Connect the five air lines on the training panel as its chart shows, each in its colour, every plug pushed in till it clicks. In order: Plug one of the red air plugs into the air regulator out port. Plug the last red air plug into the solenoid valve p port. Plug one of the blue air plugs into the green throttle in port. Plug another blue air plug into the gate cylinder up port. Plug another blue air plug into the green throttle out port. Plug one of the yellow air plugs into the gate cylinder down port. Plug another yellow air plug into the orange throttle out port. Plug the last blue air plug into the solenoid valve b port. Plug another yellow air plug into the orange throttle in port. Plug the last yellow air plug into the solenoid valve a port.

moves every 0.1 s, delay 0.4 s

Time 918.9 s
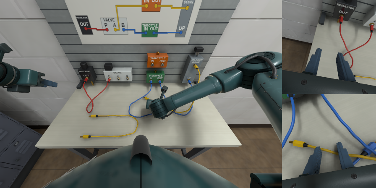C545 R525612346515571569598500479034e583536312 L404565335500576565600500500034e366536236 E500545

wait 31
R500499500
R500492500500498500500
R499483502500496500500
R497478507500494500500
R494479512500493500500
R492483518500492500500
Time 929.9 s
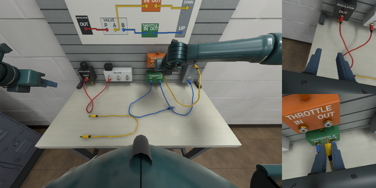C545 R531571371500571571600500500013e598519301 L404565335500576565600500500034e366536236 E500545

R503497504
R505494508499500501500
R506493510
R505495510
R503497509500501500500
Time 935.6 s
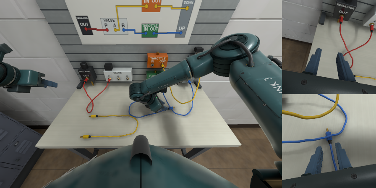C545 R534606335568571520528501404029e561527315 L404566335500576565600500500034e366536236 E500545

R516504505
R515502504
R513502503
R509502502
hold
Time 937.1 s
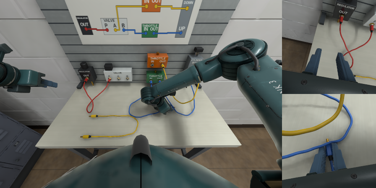C545 R545613338568571520528501404015e568530315 L404566335500576565600500500034e366536236 E500545

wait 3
R489500497
R478496494
R468485492500498500500
R466474491500496500500
R467468493500491500500
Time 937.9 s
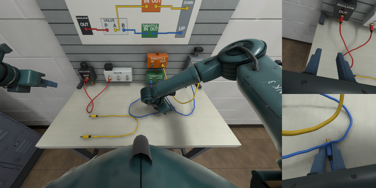C545 R545613337568570520528501404015e568530315 L404566335500576565600500500034e366536236 E500545

R470467498500486500500
R470476505500483500500
R469488511500482500500
R469495514500482500500
R470497515500482500500
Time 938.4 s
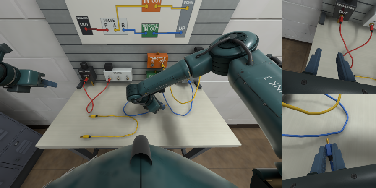C545 R529602333566570527537501407015e558526315 L404566335500576565600500500034e366536236 E500545

R472498514500482500500
R473499513500482500500
R473499513500482500500
R473499513500482500500
R473499513500482500500
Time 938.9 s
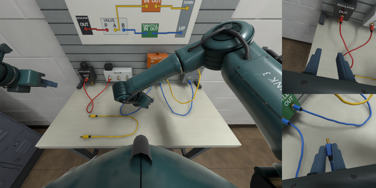C545 R513596339554570546565500424015e550521313 L404566335500576565600500500034e366536236 E500545

R473498513500481500500
R473498513500481500500
R472498513501482501500
R470499514501482501500
R469499516500482500500
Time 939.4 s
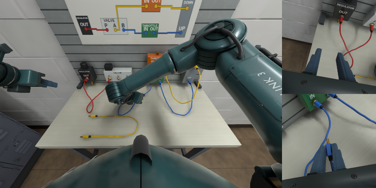C545 R498596346536570562587500450015e545520312 L404566335500576565600500500034e366536236 E500545

R469500519500482500500
R471501524500483500500
R481504529500487500500
R491507532500491500500
R498507528500495501500
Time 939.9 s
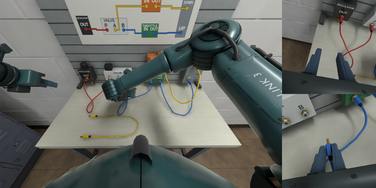C545 R482595354513570570598500482015e542520312 L404566335500576565600500500034e366536236 E500545

R500505521500498501500
R501503512
hold
hold
hold
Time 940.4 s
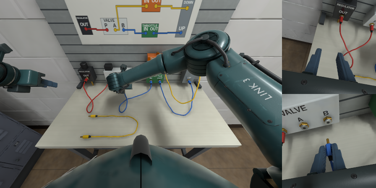C545 R475597369500570572600500500015e541525312 L404566335500576565600500500034e366536235 E500545

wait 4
R503496503
R505492506
R505491508499500499500
R504493508
R502496507
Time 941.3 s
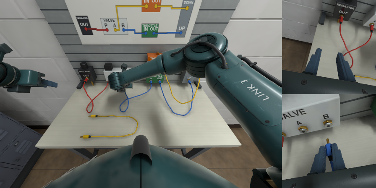C545 R475598371500570572600501500015e541526313 L404566335500576565600500500034e366536236 E500545

R500499507
R500500507
R500500507
R500500508
R499500509
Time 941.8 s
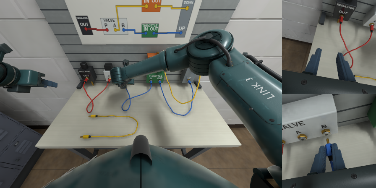C545 R478594375501570571600499500015e543525313 L404566335500576565600500500034e366536236 E500545

R500500511501500500500
R501499512
R501499512
R501499514
R501499513
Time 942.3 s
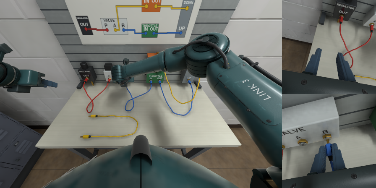C545 R477595378500571570600499500015e542527313 L404566335500576565600500500034e366536236 E500545

hold
hold
R501499505501500500500
R501500501500500500519
R500500500
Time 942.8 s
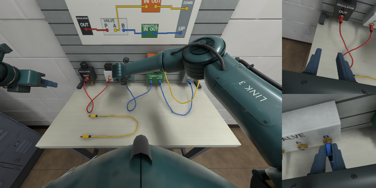C545 R477595381501572570600499500015e541528314 L404565335500576565600500500034e366537236 E500545

R500500500
hold
hold
hold
R500498498
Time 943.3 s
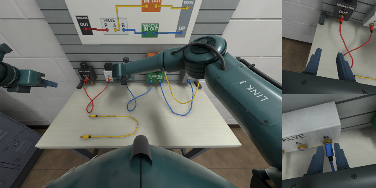C545 R477595381501572570600499500028e541528313 L404566335500576565600500500034e366536235 E500545

R500492491
R499485482500499500500
R496482470500494500500
R493483462500488500500
R490489461500484500500
R487496463499482500500
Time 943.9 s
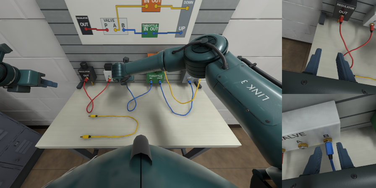C545 R477593379501572570600499500034e542526313 L404566335500576565600500500034e366536235 E500545

R486502466499481500500
R486504469500482500500
R487504471500482500500
R488504472499482500500
R488504473499482500500
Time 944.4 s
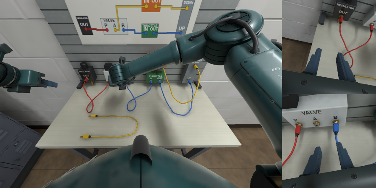C545 R473586361485571568598499522034e549516312 L404566335500576565600500500034e366536236 E500545

R488505474500482500500e505497499
R488505474500481500500
R489504474500481500500
R489504475499482501500
R489504474499482501500
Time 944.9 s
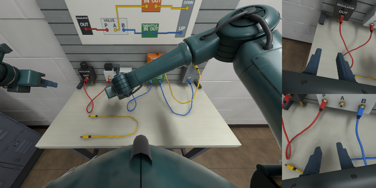C545 R466588345463571560585499553034e554515312 L404566335500576565600500500034e366536236 E500545

R489504474500482500500
R489504474500482500500
R488504474500482500500
R488504473500482500500
R488504471500482500500
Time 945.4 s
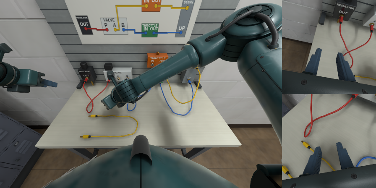C545 R460590331445571544562500579034e557515312 L404565335500576565600500500034e366536236 E500545

R487505470499482500500
R486506468499482500500
R485506468500482500500
R484508468500484500500
R484511471500487500500
